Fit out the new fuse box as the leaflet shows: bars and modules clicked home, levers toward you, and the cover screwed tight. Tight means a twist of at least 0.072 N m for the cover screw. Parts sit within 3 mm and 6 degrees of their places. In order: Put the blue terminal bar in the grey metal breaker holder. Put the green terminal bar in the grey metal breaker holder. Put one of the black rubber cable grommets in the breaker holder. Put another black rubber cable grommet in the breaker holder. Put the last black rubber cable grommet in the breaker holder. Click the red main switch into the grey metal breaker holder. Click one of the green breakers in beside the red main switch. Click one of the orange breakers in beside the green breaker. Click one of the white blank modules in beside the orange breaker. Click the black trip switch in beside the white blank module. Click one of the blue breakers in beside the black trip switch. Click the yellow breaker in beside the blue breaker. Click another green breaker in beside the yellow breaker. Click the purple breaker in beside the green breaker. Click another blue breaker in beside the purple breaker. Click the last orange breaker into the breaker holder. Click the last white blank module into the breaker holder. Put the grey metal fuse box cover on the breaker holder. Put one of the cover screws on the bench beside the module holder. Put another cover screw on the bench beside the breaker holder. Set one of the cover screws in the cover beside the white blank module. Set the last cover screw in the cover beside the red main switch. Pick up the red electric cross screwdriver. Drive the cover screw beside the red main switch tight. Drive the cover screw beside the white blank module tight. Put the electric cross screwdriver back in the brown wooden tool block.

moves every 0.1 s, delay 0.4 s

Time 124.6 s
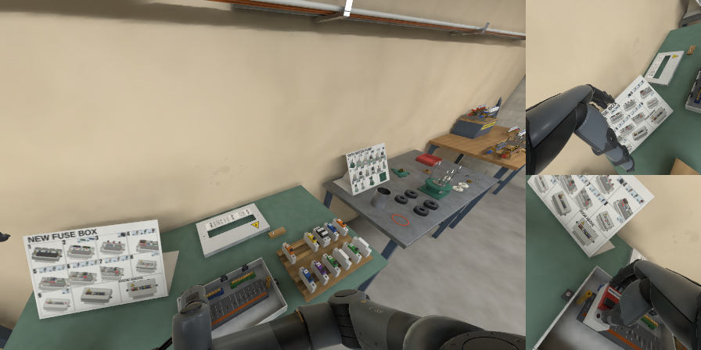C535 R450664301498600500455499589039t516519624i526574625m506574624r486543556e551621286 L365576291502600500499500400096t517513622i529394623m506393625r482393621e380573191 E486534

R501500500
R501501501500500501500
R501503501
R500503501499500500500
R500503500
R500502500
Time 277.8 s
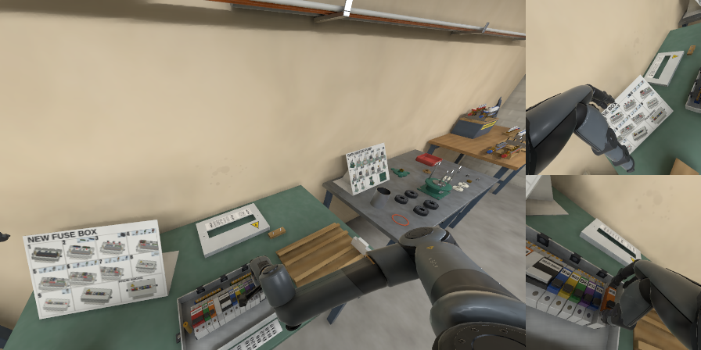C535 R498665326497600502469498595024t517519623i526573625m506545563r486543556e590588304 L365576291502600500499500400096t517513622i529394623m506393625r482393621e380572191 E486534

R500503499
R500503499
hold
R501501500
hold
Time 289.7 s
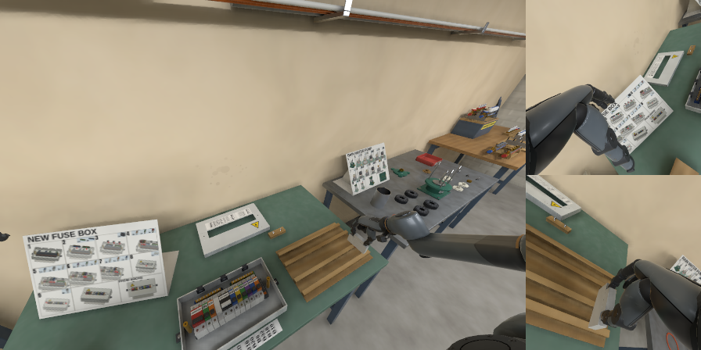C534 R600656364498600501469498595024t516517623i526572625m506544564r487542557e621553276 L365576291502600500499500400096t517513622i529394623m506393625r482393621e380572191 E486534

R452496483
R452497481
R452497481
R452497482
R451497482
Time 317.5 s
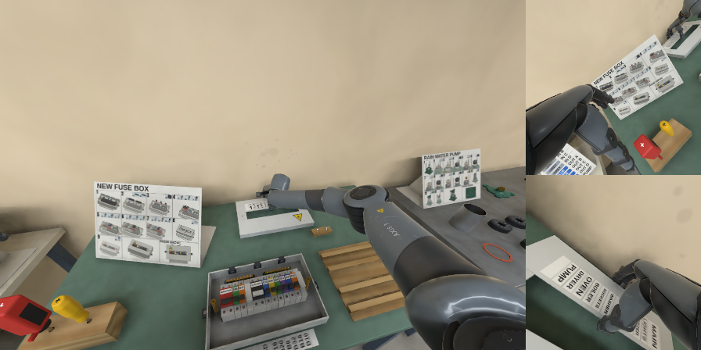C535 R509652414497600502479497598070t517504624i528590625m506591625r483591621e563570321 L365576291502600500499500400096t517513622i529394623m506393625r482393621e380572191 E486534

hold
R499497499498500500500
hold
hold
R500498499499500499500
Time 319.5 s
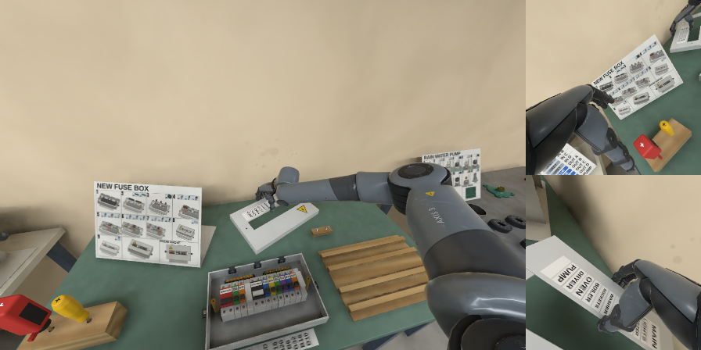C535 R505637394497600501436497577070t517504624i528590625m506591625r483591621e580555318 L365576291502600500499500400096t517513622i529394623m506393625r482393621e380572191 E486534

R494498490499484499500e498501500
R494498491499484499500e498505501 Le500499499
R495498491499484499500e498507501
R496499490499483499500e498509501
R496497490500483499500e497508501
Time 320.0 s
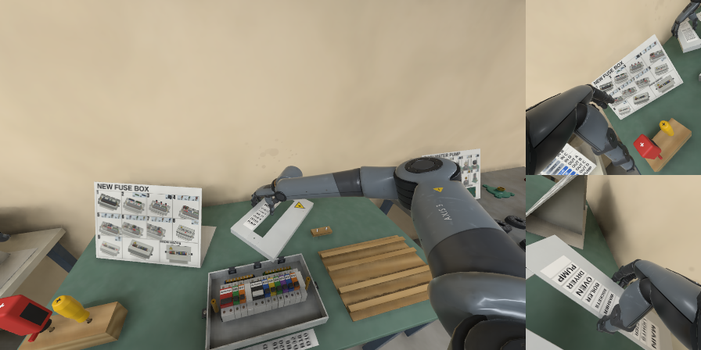C535 R502636387497600499416498554070t517504624i528590625m506591625r483591621e580553318 L365576291502600500499500400096t517513622i529394623m506393625r482393621e380572191 E486534

R497498490500484499500e497508501
R498497491500484499500e497507501 Le500501501
R498499490499483499500e494508502
R498497491500484499500e495507502
R498497491500484499500t504540494i499478499r500494500e495504501
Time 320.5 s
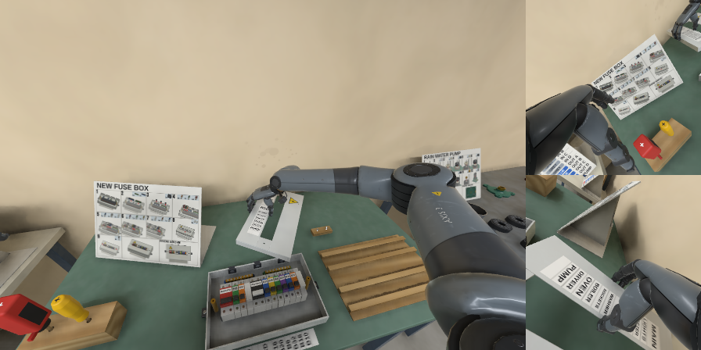C535 R499637383497600498403498526070t517504624i528590625m506591625r483591621e579558318 L365576291502600500499500400096t517513622i529394623m506393625r482393621e381572191 E486534

R500499491500484499500e493504502
R500497491500484499500e493503502
R500498490500484499500e493503502
R501498491500484499500e493503502
R501498491500484499500e492502502
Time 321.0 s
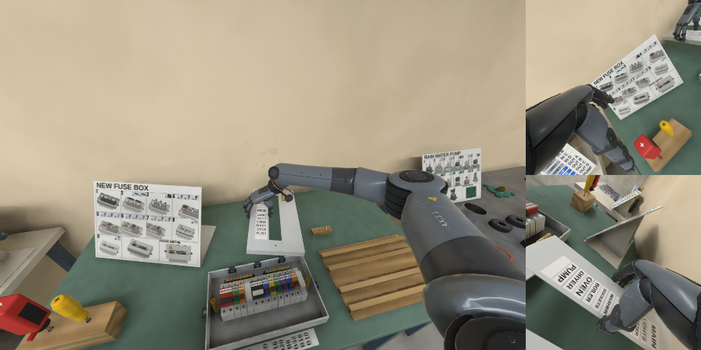C535 R498636378497600497400497496070t517504624i528591625m506591625r483591621e577562319 L365576291502600500499500400096t517513622i529394623m506393625r482393621e380572191 E486534

R501499491500484498500e491502502
R502498492500484498500e492501501
R503498492500484499500e492501502
R503497492500483499500e492500501
R503498492500483499500e492500501
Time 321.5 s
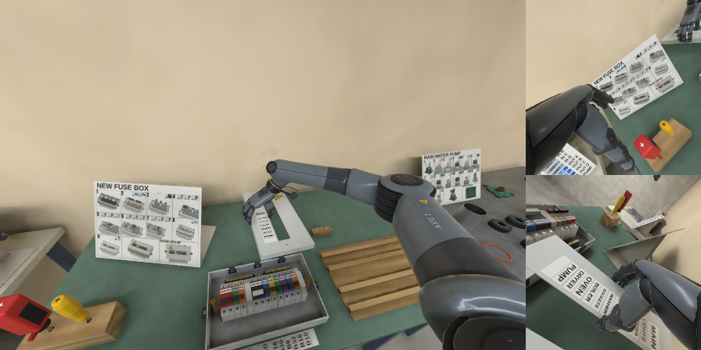C535 R498637373498600496406497466070t518504624i528591625m506591625r484590621e573564320 L365576291502600500499500400096t517513622i529394623m506393625r482393621e380572191 E486534

R504498493501484499500e492499502
R504498493501484499500e493499501
R504497494501484499500e493499501
R505498493500484499500e493499500
R506498494500484499500e493499500
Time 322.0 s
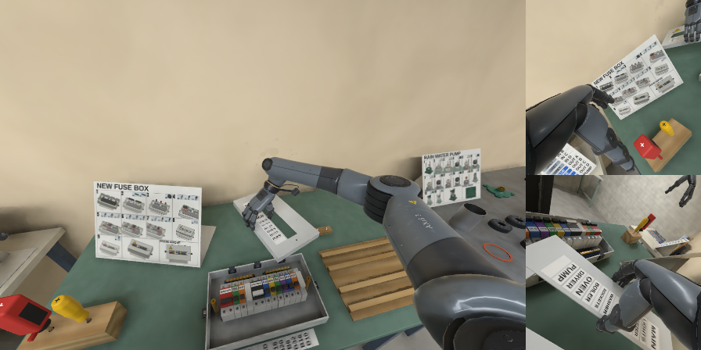C535 R499636369499600496421497439070t518504624i528590625m506591625r484590621e569565321 L365576291502600500499500400096t517513622i529394623m506393625r482393621e380572191 E486534

R505498495501484499500e493498500
R506499496501484499500e494499500
R505497496501484499500e493498501
R506498496501484499500t502540494i499478499r499494500e493498501
R507498496501484499500e495497500
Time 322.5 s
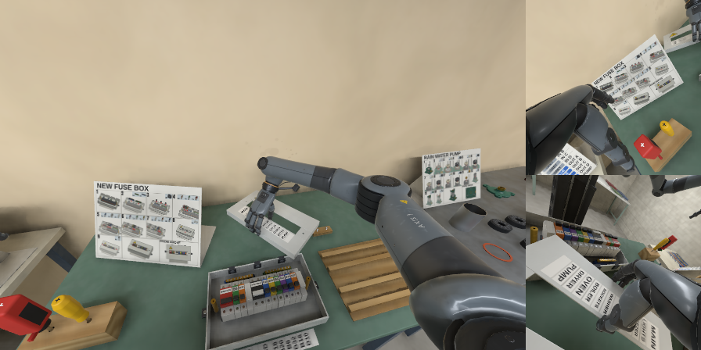C535 R502637366500600495443496418070t518504624i528590625m506591625r484590621e564566322 L365576291502600500499500400096t517513622i529394623m506393625r482393621e380572191 E486534

R507499495501483500500e497498500
R507498496501484500500e498498500
R506499497501484500500e498498499
R507501496501484499500
R508504496501484499500
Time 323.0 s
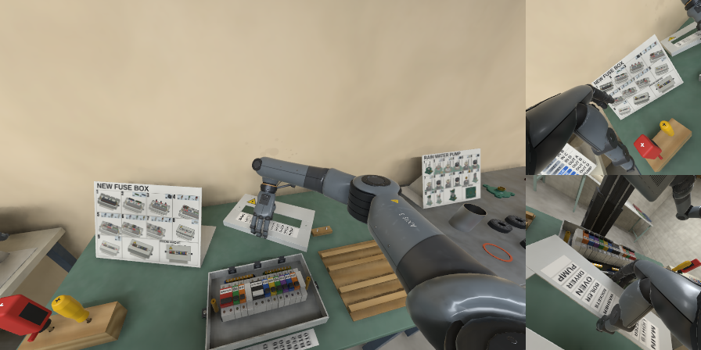C535 R505637364501600496470496405070t517504624i528590625m506591625r484590621e560566322 L365576291502600500499500400096t517513622i529394623m506393625r482393621e380572191 E486534

R507506497501484500500
R507508498501484500500
R506510498501485500500
R505512499501488500500
R503513499502493500500
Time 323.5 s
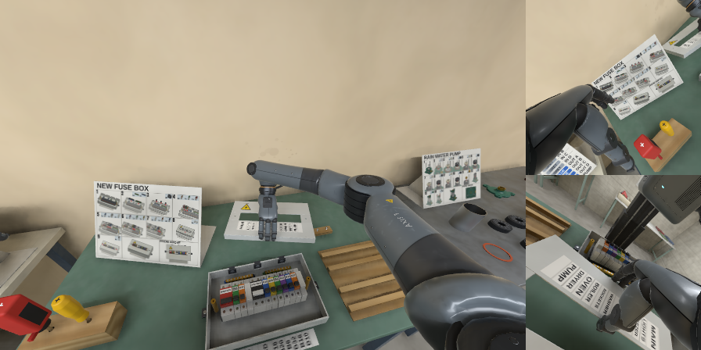C535 R509638362502600496500496400070t517504624i528590625m506591625r484590621e558567323 L365576291502600500499500400096t517513622i529394623m506393625r482393621e380572191 E486534

R502514500502497500500
R501515499i499478499r499494501
R501513500e498503499
R500510500e499501499
R499506500i499478499r499495500e500501499
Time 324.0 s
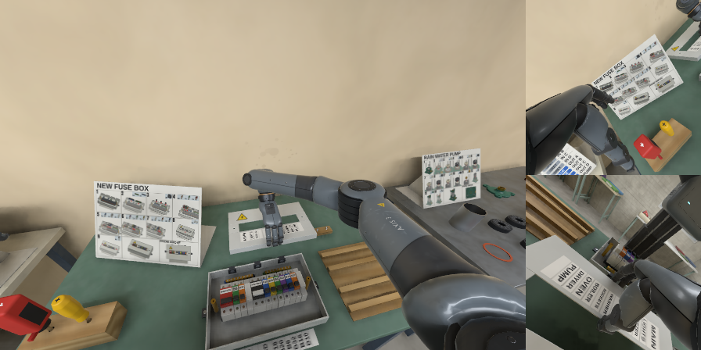C535 R511645361503600497521496402070t517504624i528590625m506591625r484590621e555571322 L365576291502600500499500400096t517513622i529394623m506393625r482393621e380572191 E486534

Ri499478499r499496500e502500499
R501499500502500501500i499478499r499495500
Ri499478499r499495500
R500498500502500500500i499478499r499495500
R499498500502500500500i499478499r499495500
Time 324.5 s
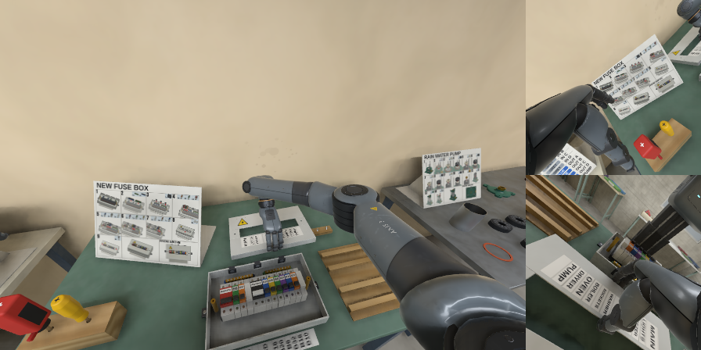C535 R511651361503600497521496402070t517504624i528590625m506591625r484590621e553572322 L365576291502600500499500400096t517513622i529394623m506393625r482393621e380572191 E486534

Ri499478499r499495500
Ri499478499r499495500
R500499499i499478499r499495500
R500501500i499478499r499495500
R500503500i499478499r499495500
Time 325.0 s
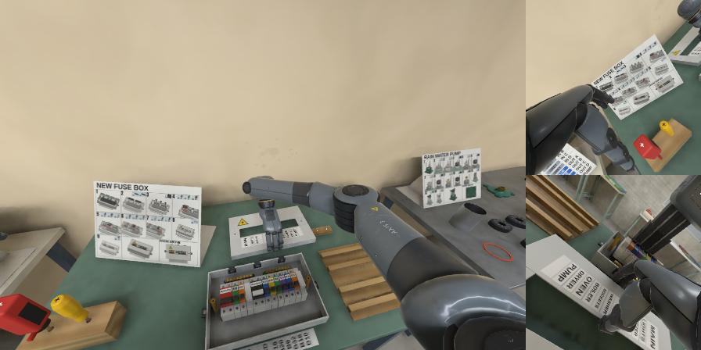C535 R511652361503600498521498402070t517504624i528590625m506591625r484591621e554572322 L365576291502600500499500400096t517513622i529394623m506393625r482393621e380572191 E486534

R500504500t502540494i499478499r499495500
R500504500i499478499r499495500
R500503500i499478499r499495500
R500502499i499478499r499495500
R500502500501500500500i499478499r499494500
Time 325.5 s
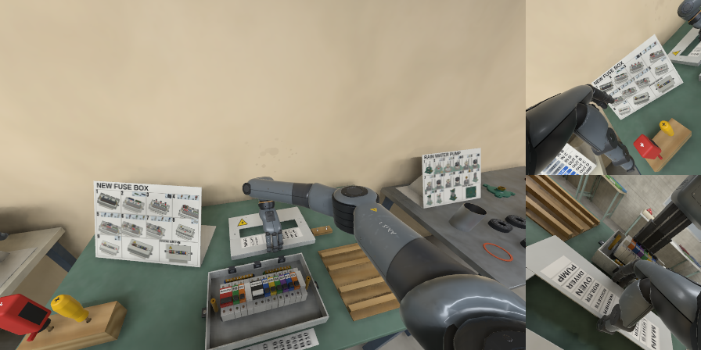C535 R511653361502600498521498402070t517504624i528590625m506591625r484591621e553573321 L365576291502600500499500400096t517513622i529394623m506393625r482393621e380572191 E486534

R500502500i499478499r499494500
R500502500i499478499r499494500
Ri499478499r499494500
Ri499478499r499494500
Ri499478499r499494500
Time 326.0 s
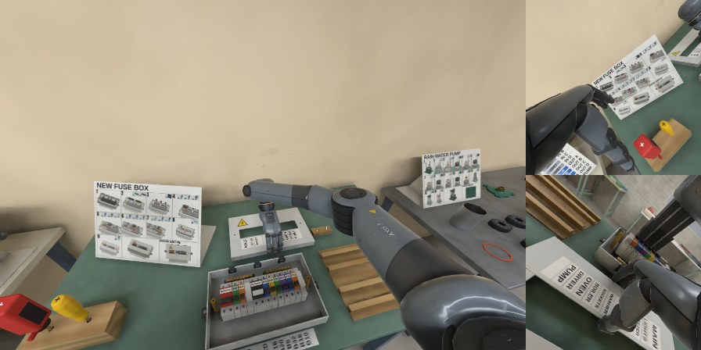C535 R511655361502600500521499402070t517504624i528590625m506591625r483591621e553574321 L365576291502600500499500400096t517513622i529394623m506393625r482393621e380572191 E486534

Ri499478499r499494500
Ri499478499r499494500
R500501500498500500500t501521499i500489500m500494500r499497500
Rt500501500i500499500m500499500r500500501
Rt500499500i500501500m500501500r500501500
Rt500499500i500502500m500502500r500502500
Rt500499500i500502500m500502500r500502500
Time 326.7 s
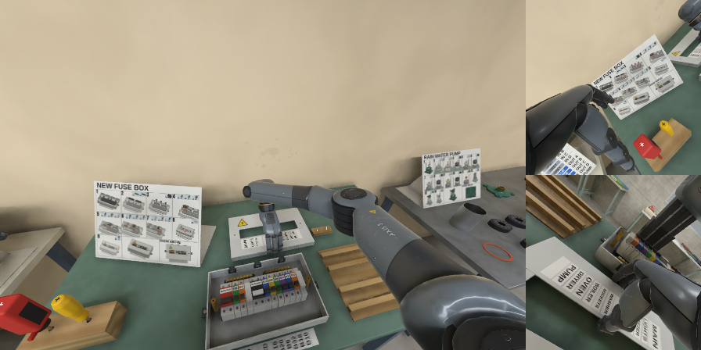C534 R511656361502600500521499402070t516504624i528591625m506591625r483591621e553575321 L365576291502600500499500400096t517513622i529394623m506393625r482393621e380572192 E486534

Rt500498500i500502500m500503500r500503500
Rt500495500i500505500m500505500r500505500
Rm500505500
Rt501496500r500503500
hold
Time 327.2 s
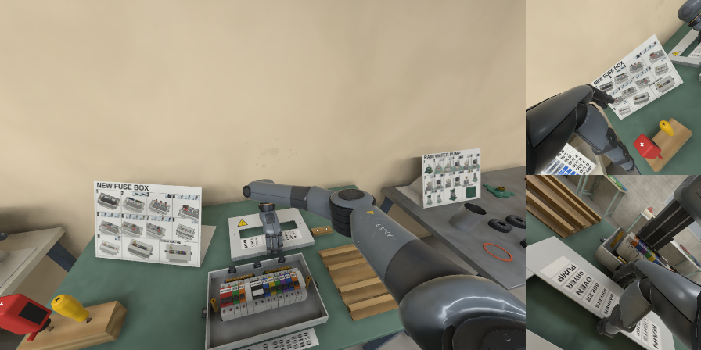C535 R511656361502600499521498402077t516500624i528594625m506594625r483594621e552575321 L365576291502600500499500400096t517513622i529394623m506393625r482393621e380572191 E486534

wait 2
R500498500
R500495500
R500492500
R500491499
R500491499
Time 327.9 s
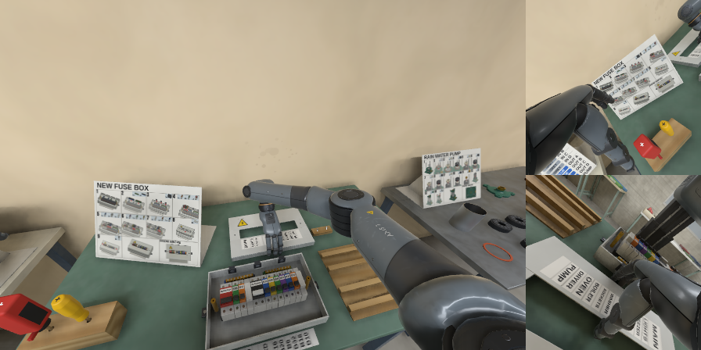C535 R511656361502600498521498402087t517495624i528598625m506599625r483598621e552575321 L365576291502600500499500400096t517513622i529394623m506393625r482393621e380572191 E486534

R500491500
R500493500
hold
hold
hold
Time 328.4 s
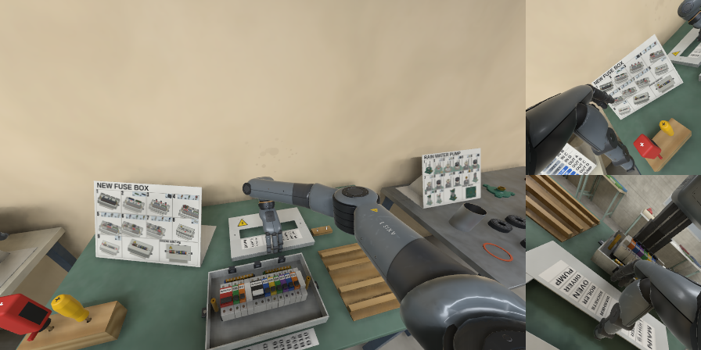C535 R511652361502600499521498402087t517495624i528598625m506599625r483598621e554573322 L365576291502600500499500400096t517513622i529394623m506393625r482393621e380572192 E486534

R500499500e498496500 L500498500e500497499
R500493500e498490500 L500493500e500491499
R500485500e499484500 L500486500e500485499
R501479500e501480500 L500479499e500480500
R501474500e503477500 L501473499e499477502
R500474500e502477500 L501474500e499478502
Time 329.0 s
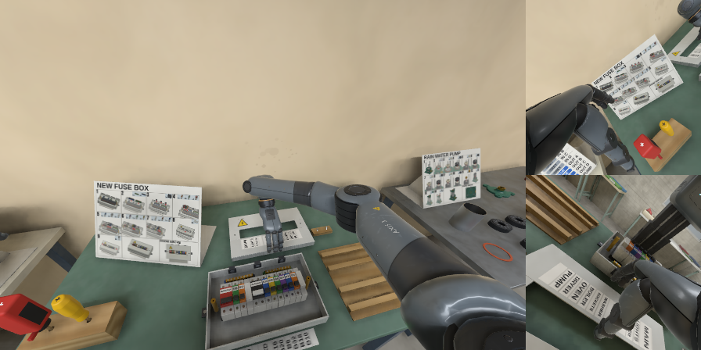C535 R511651361502600498521498402087t517495624i528598625m506599625r483598621e554571322 L365576291502600500499500400096t517513622i529394623m506393625r482393621e380571191 E486534

R500477500e500478500 L500478500e500479501
R500479500e500478500 L500479500e500478500
R500480500e500479500 L500479500e500479500
R500480500e500480500 L500480500e500480500
R500480500e500481500 L500480500e500480500
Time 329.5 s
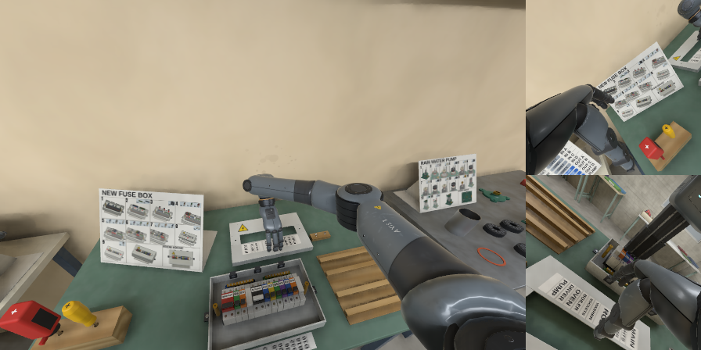C534 R511649361502600499521498402087t517495624i528598625m506599625r483598621e555570322 L365574291502600500499500400096t517513622i529394623m506393625r482393621e380571192 E486534

R500481500e500482500 L501481500e500481500
R500483500e500482500 L501482500e500482500
R500484500e500483500 L500484500e501484500
R500488500e498485499 L500488500e502485498
Re498491499 Le502491498
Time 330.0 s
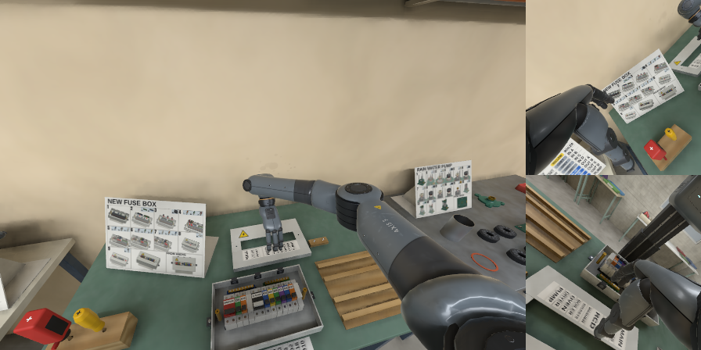C534 R511649361502600499521498402087t517495624i528598625m506599625r483598621e555570322 L365574291502600500499500400096t517513622i529394623m506393625r482393621e380570192 E486534

hold
R500500499
hold
hold
L500499499
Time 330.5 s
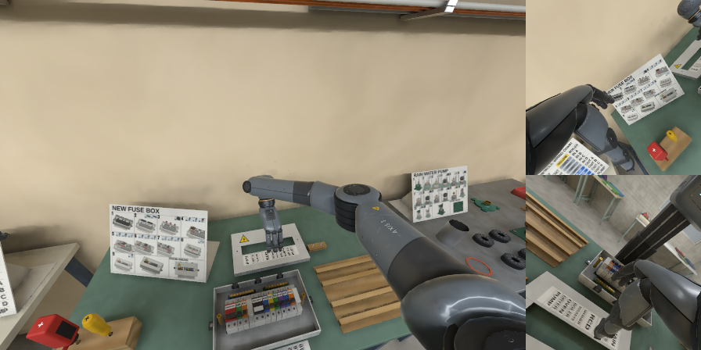C534 R511651361502600499521498402087t517495624i528598625m506599625r483598621e554572322 L365576291502600500499500400096t517513622i529394623m506393625r482393621e380572191 E486534

Le500510506
Le500519513
Le501522516
R500500501 Le501522517
Le502519516
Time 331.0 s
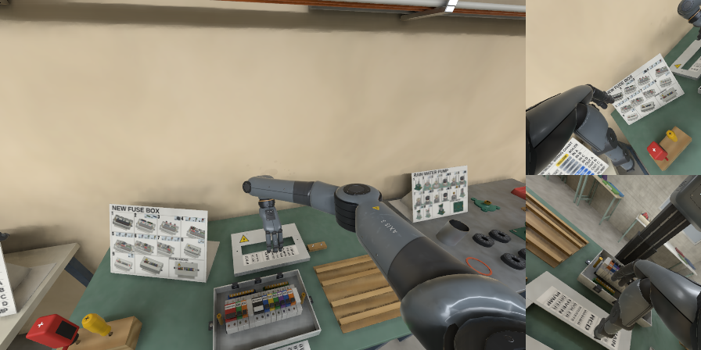C534 R511651361502600498521498402087t517495624i528598625m506599625r483598621e554572322 L365576291502600500499500400096t517513622i529394623m506393625r482393621e380574192 E486534

Re503509498
Re504515496
Re504518495
Re502516495 Lt500499500i500501500m500501500r500501500
R501501500500503499500t500506500i500495500m500494500r500495500 L503502501t500494502i499506501m500507500r501507500
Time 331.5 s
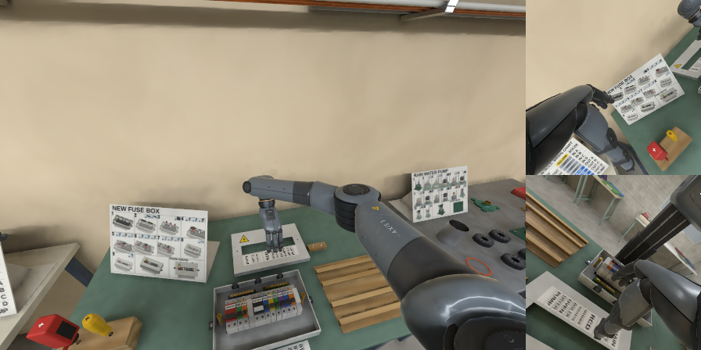C535 R511651361502600499521498402087t517495624i528598625m506599625r483598621e555573321 L365576291502600500499500400096t517513622i529394623m506393625r482393621e381584200 E486534

R503501502500506499500t500511500i499489500m500489500r501489500 L506504503500499500500t500489502i499511501m500512500r501512500
R505502504500511500500t500510500 L513509506t500485501i499514501m500512500r501512500
R507503506500516501500t500505500i500498500m500499500r500496500 L521513509500498499500t500487500i499512500m500512500r501512500
R508504506500518500500t500498500m500499500 L527516510500497499500t500492499i500505500m500505500r500505500
R509504506500518500500t500501500i500500499r500499500 L529516510500497500500i500504500m500505500r500505500
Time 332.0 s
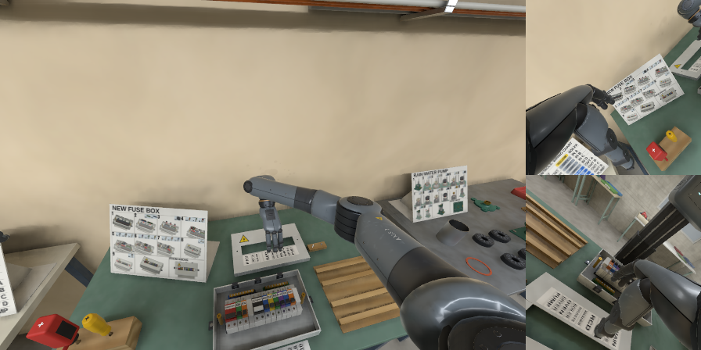C534 R512651361503600498517498402076t517500624i528593625m506593625r483593621e556579320 L367577292502600500499500400091t517507623i528401625m506400625r483400621e381584200 E486534

R508504505501517500500t500516499i499490499m500493499 L529517510500498500500i500501500m500503500
R507503506501517500500t501532496i499482499m500490499 L528518511500497499500i500502500m500503500r500503500
R507503506500518500500t500498499i500501500m500499500 L527518511501497499500
R508503506500518500500i501507500 L527516511501497499500
R509504506500518501500t499482501i501509500 L527517511500497499500
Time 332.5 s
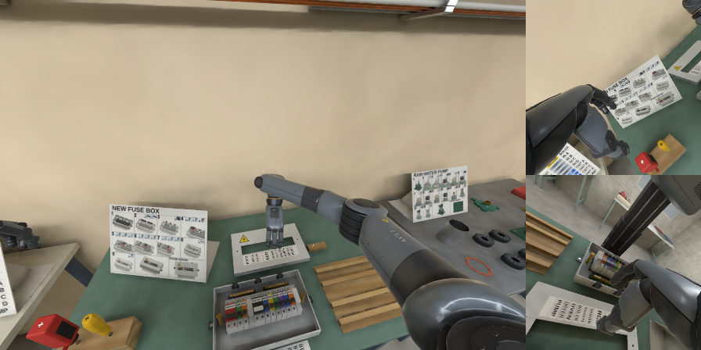C535 R515653365502600498486498401062t517508624i527587625m506588625r484588621e560581319 L380585297502600500504500400066t517494623i527412625m506411625r484412621e382587198 E486534

R509504506500518501500m500502500 L528517511500498499500
R509504506500518500500 L528517511501498499500
R508503506500517500500t500499500 L527517511501497499500
R506503505500515500500 L523515509
R505502504500512500500 L517512506500498499500e504513510
